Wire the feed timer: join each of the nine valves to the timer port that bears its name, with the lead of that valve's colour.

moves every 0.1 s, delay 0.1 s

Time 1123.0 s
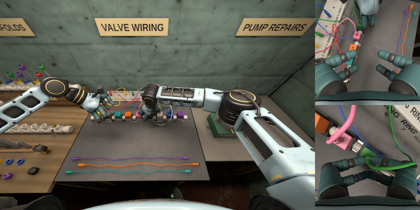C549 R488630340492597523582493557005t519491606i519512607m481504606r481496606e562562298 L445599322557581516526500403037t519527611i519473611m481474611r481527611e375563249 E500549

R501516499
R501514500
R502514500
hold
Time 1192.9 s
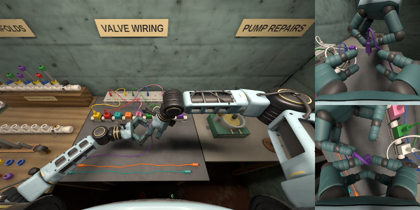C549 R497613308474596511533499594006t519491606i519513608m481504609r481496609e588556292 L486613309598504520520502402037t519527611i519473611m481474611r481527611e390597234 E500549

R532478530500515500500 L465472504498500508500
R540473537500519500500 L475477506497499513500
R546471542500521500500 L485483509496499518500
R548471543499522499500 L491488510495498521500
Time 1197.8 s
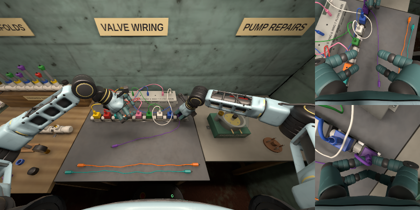C549 R537630340489597523585497552006t519491605i519513607m481504609r481496609e602560281 L470598322556581516527501404037t519527611i519473611m481474611r481527611e385574263 E500549

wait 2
Rt500513490i500478480m500479475r500521475
Rt500504497i500487491m500490488r500510488
Rt500494502i500501500m500508498r500492498
Rt500490503i500506502m500515500r500486500
Rt500490503i500507502
Ri500506502
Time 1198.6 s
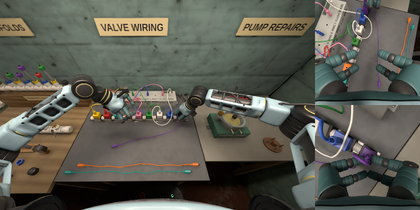C549 R537630340489597523585498552015t519484608i519516608m481513608r481488608e602560281 L470598322556581516527501404037t519527611i519473611m481474611r481527611e385574263 E500549

Ri500503501m500504501
Ri500501500
Ri500499500r500499500
hold
hold
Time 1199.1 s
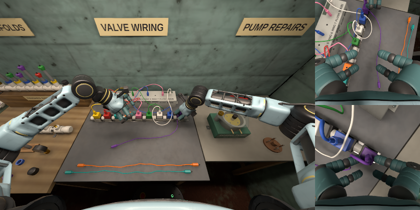C549 R537630340489597523585497552023t519480609i519519609m481519609r481481609e602560281 L470598322556581516527501404037t519527611i519473611m481474611r481527611e385574263 E500549

hold
R500499499t500501500
R501498499
R501494498
R502488496
R503481492
R506474487
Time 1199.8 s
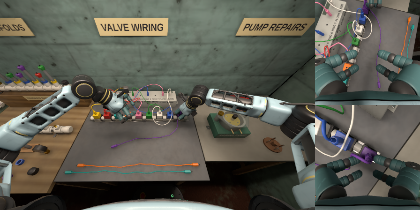C549 R537628339489597523585497552022t519481609i519519609m481519609r481481609e604559281 L470598322556581516527500404037t519527611i519473611m481474611r481527611e385574263 E500549

R508466482
R510458480e515481487
R510451479
R510445480
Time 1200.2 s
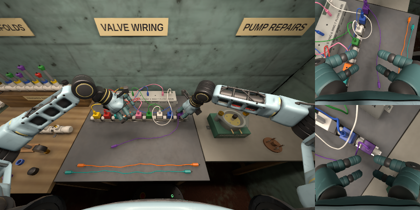C549 R540617334489596524586497552022t519481609i519519609m481519609r481481609e609554276 L470598322556581516527500404037t519527611i519473611m481474611r481527611e385574263 E500549

R508444481499499500500
R507446483500498501500
R506456485501494502500
R504469489503490503500
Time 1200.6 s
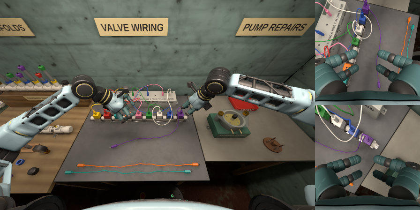C549 R542600328488596524585498553022t519481609i519519609m481519609r481481609e613549272 L470599322556581516527500404037t519527611i519473611m481474611r481527611e385574263 E500549

R502483493504486505500
R499495497506482507500
R498503499506480508500
R497507500507479509500
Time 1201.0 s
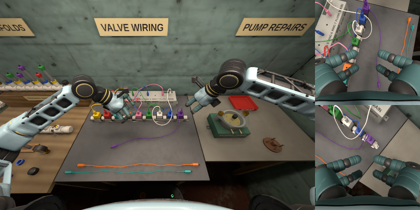C549 R542594327478594526576499566022t519481609i519519609m481519609r481481609e616549267 L470599322556581516527500404037t519527611i519473611m481474611r481527611e385574263 E500549

R497509500507479509500
R497509500507480509500
R498507500506483508500
R498506500505486506500
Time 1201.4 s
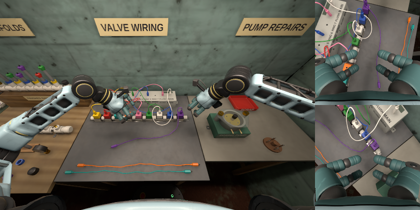C549 R541597327463589526558501581022t519481609i519519609m481519609r481481609e619552262 L470599322556581516527501404037t519527611i519473611m481474611r481527611e385574263 E500549

R499504500504491504500
R499502499502495502500
R500500499
hold
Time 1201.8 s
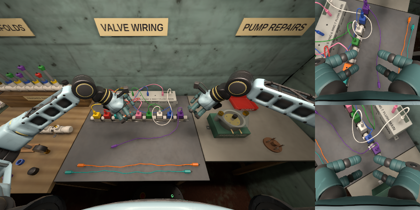C549 R540598327457587525550500587022t519481609i519519609m481519609r481481609e620553260 L470599322556581516527501404037t519527611i519473611m481474611r481527611e385574263 E500549

hold
hold
B502499500
B508498502
B512497503
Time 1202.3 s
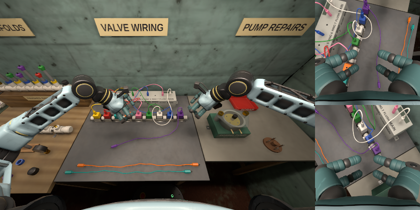C549 R541598327457587525550500587022t519481609i519519609m481519609r481481609e620553262 L470598322556581516527501404037t519527611i519473611m481474611r481527611e385574264 E500549

B509498502
hold
hold
hold
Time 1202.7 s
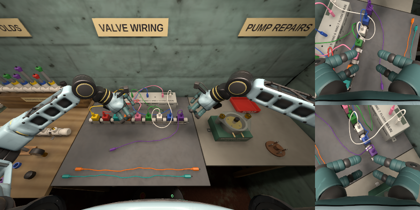C549 R540599326457587524550500587022t519481609i519519609m481519609r481481609e619553259 L470599321556581516527500404037t519527611i519473611m481474611r481527611e384574261 E500549

hold
hold
hold
hold
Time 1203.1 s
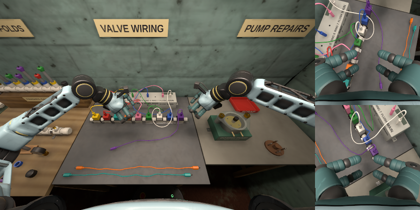C549 R540598327457587525550500587022t519481609i519519609m481519609r481481609e620553260 L470599322556581516527500404037t519527611i519473611m481474611r481527611e385574263 E500549

hold
L497502495499500503500t500498498i500502498m500502498r500498498
L493507492498500506500t500490498i500510498m500510498r500490498
L487513488497500512500i500510498
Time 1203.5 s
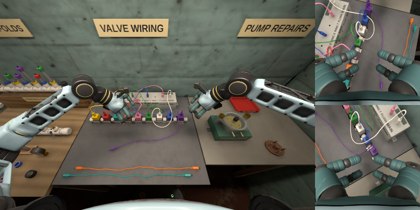C549 R540598327457587525550500587022t519481609i519519609m481519609r481481609e620553260 L469599322555582516527500404035t519526610i519474610m481474610r481526611e385574263 E500549

L481518483496500517500t500498499i500504498m500504498r500496498
L477522478495500521500t500491494i500514491m500514491r500486491
L475525475494500523500t500497498i500505497m500505497r500495497
L473527474493500524500t500491495i500512493m500512493r500488493
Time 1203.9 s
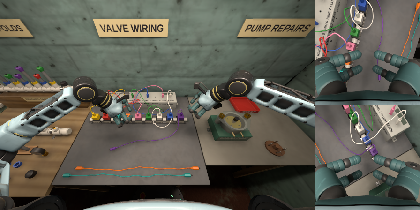C549 R540598327457587525550500587022t519481609i519519609m481519609r481481609e620553260 L463605316539591512527501404014t519516607i519486606m481486606r481514606e384573262 E500549

L473527474493500525500t500502503i500497504m500497504r500503504
L473528474493500525500t500502503i500495505m500495505r500505505
L473528474493500525500m500493505r500507505
L473528474493500526500r500504502
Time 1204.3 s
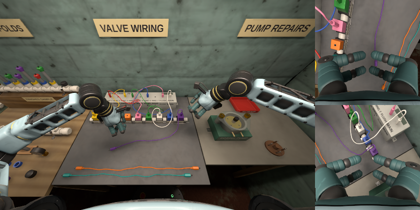C549 R540598327457587525550500587022t519481609i519519609m481519609r481481609e620553260 L454615308514599504526501404013t519515609i519486608m481486608r481514608e384573263 E500549

L474529474493500526500
L475531475493500526500
L477533476493500525500e510508510
L479534478493500524500e511504513
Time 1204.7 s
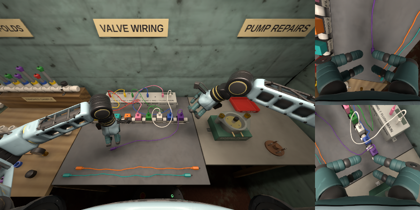C549 R540598327457587525550500587022t519481609i519519609m481519609r481481609e620553260 L445624300485599497526501404016t519516609i519484609m481484609r481516609e387576265 E500549

L481533481494500523500e511500516
L485527485495500519500e511499515
L488520489496500514500e509500512
L493512493e506500507
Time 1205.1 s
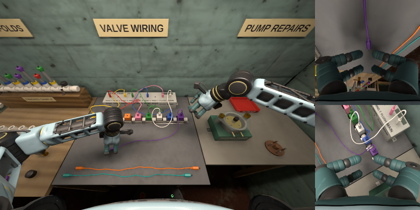C549 R540598327457587525550500587022t519481609i519519609m481519609r481481609e619553260 L438634294462592490526500404016t519516609i519484609m481484609r481516609e390576269 E500549

L496506496499500504500
hold
hold
hold
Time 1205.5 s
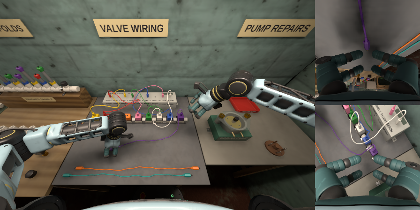C549 R540598327457587525550500587022t519481609i519519609m481519609r481481609e620553260 L437637293458590489526500404016t519516609i519484609m481484609r481516609e390576270 E500549

L501505500500498500500
L502510500500496500500e503500504
L502517501500494500500e505500506
L502521501500494499500e505501505
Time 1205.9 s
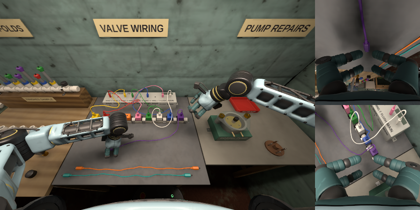C549 R540598327457587525550500587022t519481609i519519609m481519609r481481609e620553260 L437639293458590487530500404016t519516609i519484609m481484609r481516609e391576271 E500549

L501521501
L501518500
L500513500
L500509499
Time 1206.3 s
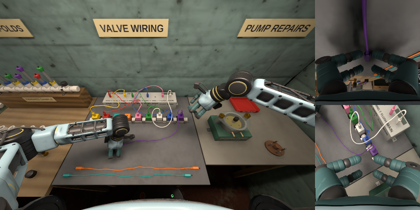C549 R540598327457587525550500587022t519481609i519519609m481519609r481481609e620553260 L438645294459590485533500406015t519516609i519484609m481484609r481516609e393577272 E500549

L500506499500500500500
L500506499t500501501
hold
hold
hold
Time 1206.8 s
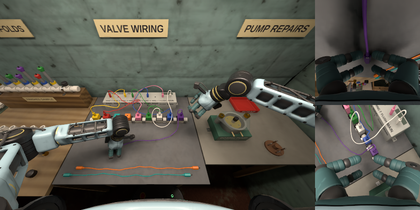C549 R540599327457587525550500587022t519481609i519519609m481519609r481481609e619553261 L438646294460590486533500406015t518515608i519484607m481484609r481516609e392578272 E500549

Lt500497502i500503502m500505500r500495500
hold
Lt500497501
Lt500497502i500503502m500505500r500495500
Lt500497502i500503502m500505500r500495500
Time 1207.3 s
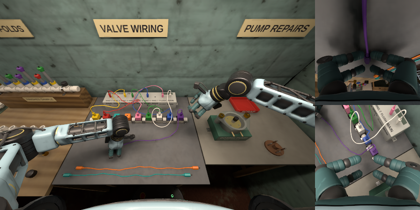C549 R540598327457587525550500587022t519481609i519519609m481519609r481481609e619553261 L438646294460590486533500406008t518512607i519487607m481488609r481512609e392578272 E500549

Lt500497502i500503502r500495500
Lt500497502i500503502m500505500r500495500
Lt500499500i500503499m500504497r500496497
Lt501491493i500514490m500515487r500486487
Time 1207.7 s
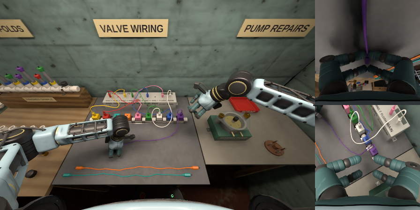C549 R540598327457587525550500587022t519481609i519519609m481519609r481481609e619553261 L438646294460590486533500406002t518508608i519490607m481493609r481507609e392578272 E500549

Lt501486487i500521480m500521476r500479476
Lt501485486i500522477m500522474r500478474
Lt500487489i500520481m500520478r500480478
Li500520480r500480478
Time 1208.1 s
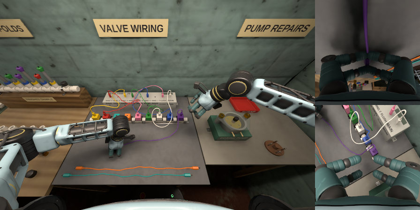C549 R540598327457587525550500587022t519481609i519519609m481519609r481481609e619553261 L438646294459590486533500406000t519507605i519493605m481496606r481505606e393578272 E500549

Lt500486488m500520477r500479477
Li500521479
hold
Rt500494500i500506500m500506500r500494500
R499499499501499502500t500492503i500509503m500509503r500491503 L499502498500501498500
R498498499501499504500 L499501499501502495500
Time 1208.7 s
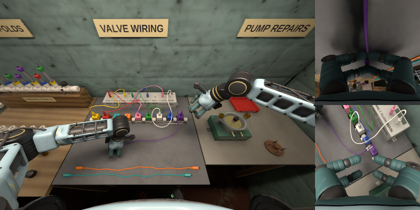C549 R540598327457587525550500587027t519478609i519521609m481521609r481479609e619553260 L438646294459590486533500406000t519507605i519493605m481496606r481505607e392578272 E500549

R497497499503498507500t500496502i500505502 L499499499503504490500
R496495498504497510500r500498501 L500497500504505486500
R495494497505496513500 L501495501505507481500
R494493497506496515500 L503494502506507479500t500487489i500519481m500519480r500481480
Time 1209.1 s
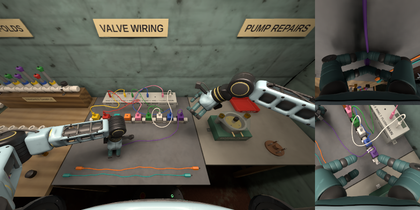C549 R539597327449582526547501588039t519473612i519527612m481528612r481473612e621554257 L438646294470595490529499404000t519507606i519493607m481496606r481504607e387575266 E500549

R494493497507495517500 L505494502506508477500t500489492i500516486m500516485r500483485
R494492498507495518500 L506494503506508477500r500484485
R494492498507495518500 L509494505505508476500t500488489i500518482m500518482r500482482
R494492498507495518500 L512492507505508476500t500486487i500520478m500520478r500480478
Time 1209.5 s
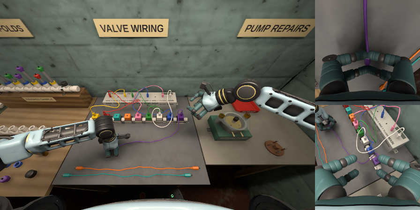C549 R537595326434569528542503591039t519473612i519527612m481528612r481473612e623555252 L441645295493600498520499402000t519507607i519493607m481496607r481505607e380570257 E500549

R494493498507495518500 L516490508504507476500t500485485i500521475m500522475r500478475
R494493498507495518500 L520487509504507476500
R494493498507495518500 L526481512503507476500
R494493498507495518500 L533474515502507477500
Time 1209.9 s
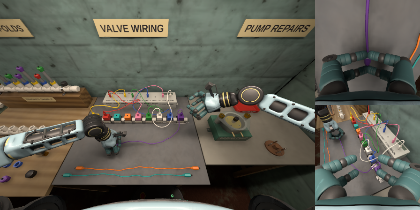C549 R535592326420553528536504593039t519473612i519527612m481528612r481473612e624556249 L447641298520598502512499401000t519507607i519493607m481496607r481505607e377567252 E500549

R494493499507496518500 L539466518501507477500
R494493499507496518500 L545460520500507478500
R494493499507495518500 L548457521499506478500e510503522
R493493498507495518500 L550456521499506478500
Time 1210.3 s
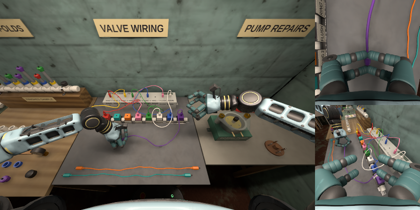C549 R532590326410534527530504595039t519473612i519527612m481528612r481473612e624559248 L460631304543590500504498400000t519507607i519493607m481496607r481505607e379567257 E500549

R492492498507495518500e496523502 L550455521499506478500
R491492498507495518500e493534501 L550455521499507478500
R490493498507496516500e491538500 L550455521500507478500
R489495498506497514500e489538501 L550455521500506478500
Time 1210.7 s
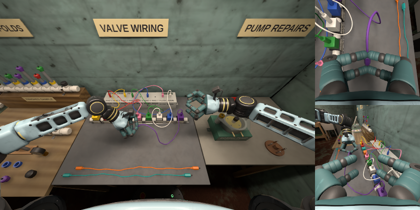C549 R529587325404514523523502597039t519473612i519527612m481528612r481473612e622567248 L476616311563577495496496400000t519507607i519493607m481496607r481505607e384569266 E500549

R485496498504498511500e489533502 L550455521500506478500
R481497499503499508500e488529504 L550455521499506478500
R479498499e488524506 L548457521499506478500
R480499499e489521506 L544461519499506480500
